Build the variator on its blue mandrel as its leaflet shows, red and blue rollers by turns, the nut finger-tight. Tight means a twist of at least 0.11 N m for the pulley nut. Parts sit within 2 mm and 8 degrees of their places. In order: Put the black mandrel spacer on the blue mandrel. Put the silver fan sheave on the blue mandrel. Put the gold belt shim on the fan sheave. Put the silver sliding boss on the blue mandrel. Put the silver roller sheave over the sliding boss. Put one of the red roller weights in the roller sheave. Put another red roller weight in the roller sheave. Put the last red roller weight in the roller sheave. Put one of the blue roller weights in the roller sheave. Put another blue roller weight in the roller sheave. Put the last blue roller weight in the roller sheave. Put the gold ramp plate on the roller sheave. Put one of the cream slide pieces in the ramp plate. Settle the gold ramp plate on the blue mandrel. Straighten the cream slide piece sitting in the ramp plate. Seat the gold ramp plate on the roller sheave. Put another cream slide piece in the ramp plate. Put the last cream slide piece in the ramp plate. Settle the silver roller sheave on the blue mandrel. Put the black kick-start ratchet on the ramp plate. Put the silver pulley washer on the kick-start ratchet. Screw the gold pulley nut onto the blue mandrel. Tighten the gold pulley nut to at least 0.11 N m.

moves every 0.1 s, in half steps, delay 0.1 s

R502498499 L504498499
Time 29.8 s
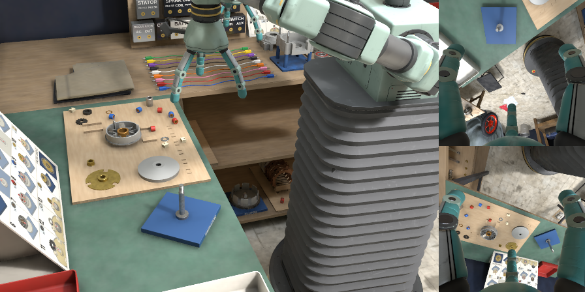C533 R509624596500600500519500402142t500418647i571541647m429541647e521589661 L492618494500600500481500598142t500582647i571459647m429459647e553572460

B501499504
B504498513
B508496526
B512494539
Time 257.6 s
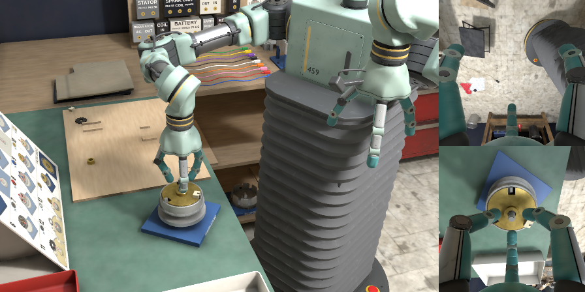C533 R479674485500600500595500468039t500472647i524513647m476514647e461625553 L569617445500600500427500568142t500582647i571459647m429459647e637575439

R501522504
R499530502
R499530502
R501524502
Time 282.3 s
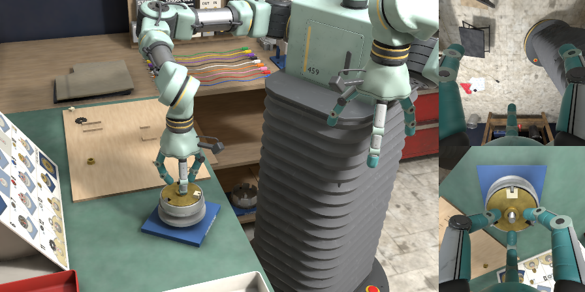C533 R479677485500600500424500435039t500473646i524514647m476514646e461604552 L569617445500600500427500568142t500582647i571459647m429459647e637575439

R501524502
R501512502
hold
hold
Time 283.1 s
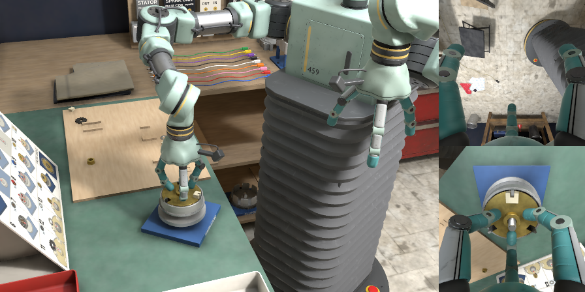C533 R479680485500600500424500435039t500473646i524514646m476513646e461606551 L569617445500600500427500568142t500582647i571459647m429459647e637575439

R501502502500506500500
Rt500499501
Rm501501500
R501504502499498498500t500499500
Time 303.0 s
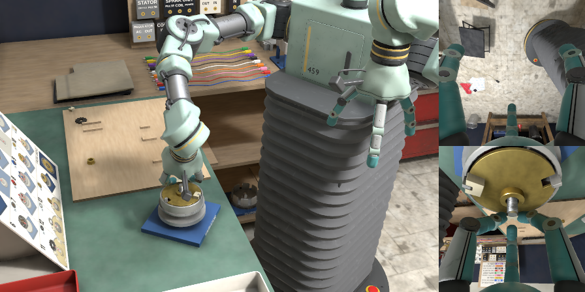C533 R477679495489584554408471526015t500484646i515509647m488507645e477605530 L569617445500600500427500568142t500582647i571459647m429459647e637575439

Rt500499500i501500500m499500500
R503498505i501501500
Ri501500500
hold
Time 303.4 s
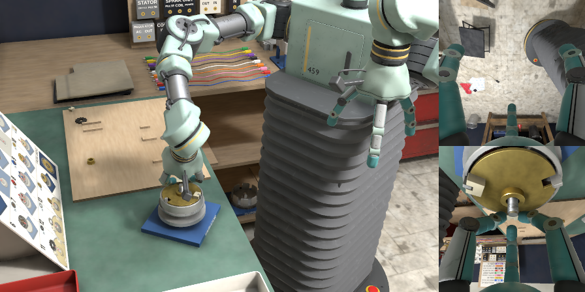C533 R477679495489584554408471526018t500483646i516510647m488507645e477605530 L569617445500600500427500568142t500582647i571459647m429459647e637575439

hold
R499496502
R494496502
R492496502
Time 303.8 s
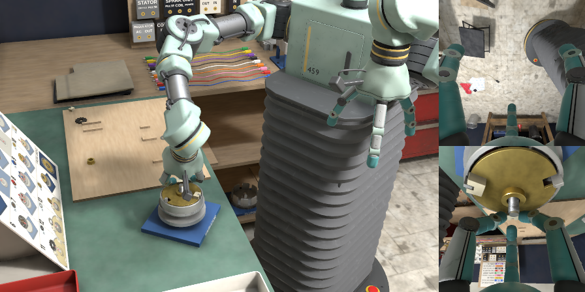C533 R477679495489584554408472526018t500483646i517510647m488507645e477605530 L569617445500600500427500568142t500582647i571459647m429459647e637575439

hold
R501498504
Rt500498500i501501500m498501500
R503494503
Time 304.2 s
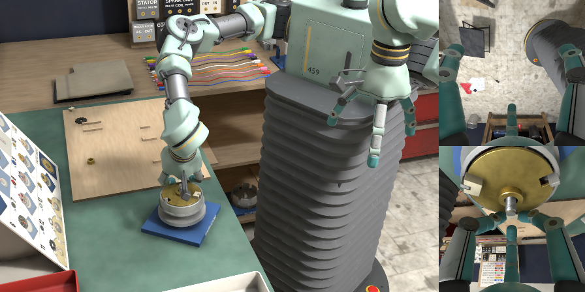C533 R477679495489584554408471526018t500482646i517510647m487507645e477605530 L569617445500600500427500568142t500582647i571459647m429459647e637575439

R503492503t500498500m499501500
R503490503496500499500m498501501
R502490501489500497500t500499500m497502501
R500488500476500494500m497502502e462502543
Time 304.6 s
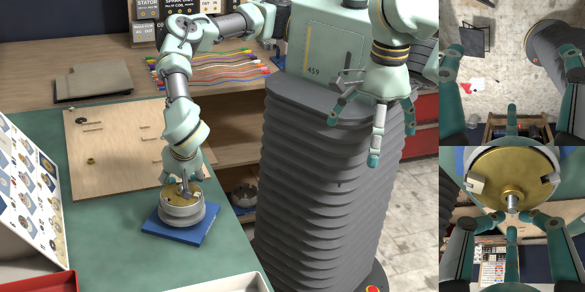C533 R477678495490585552408473526022t500480646i518511647m485508645e476604531 L569617445500600500427500568142t500582647i571459647m429459647e637575439

R499484498461500492500e443506565
R499482498452500490500m498501501e433514582
R501480498449502489500e437516583
R501482498458502490500
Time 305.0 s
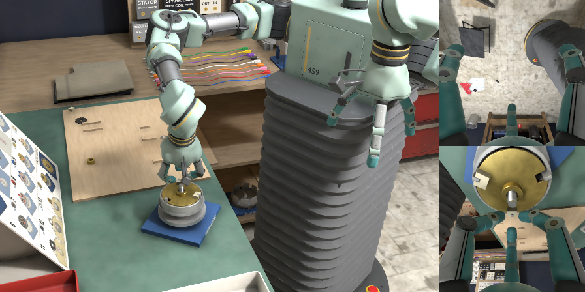C533 R477676494494595530406484532025t500480646i518511647m483510647e466605544 L569617445500600500427500568142t500582647i571459647m429459647e637576439

R501486498471502493500
R502492499484500496500
hold
hold
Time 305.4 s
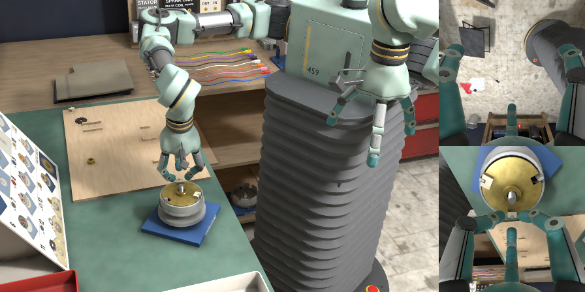C533 R478674493497598517406491534025t500480646i518511647m482510647e462606550 L569617445500600500427500568142t500582647i571459647m429459647e637576439

hold
hold
R498484507501504502500
R491472513499512504500t500498500i502501500m498501500
R475472531498534509500
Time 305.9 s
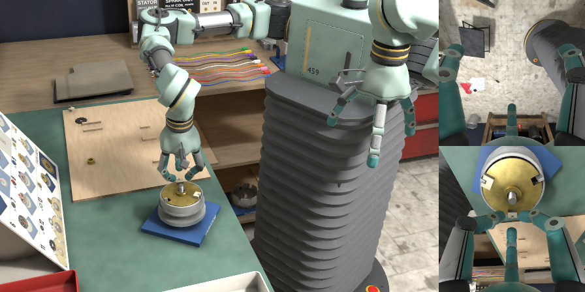C533 R477673493497598517407491535025t500480646i518511647m482510647e461605551 L569617445500600500427500568142t500582647i571459647m429459647e637576439

R459482555495562514500
R439492581495590520500i501500500
R427496598494610524500
R419498607491622527500
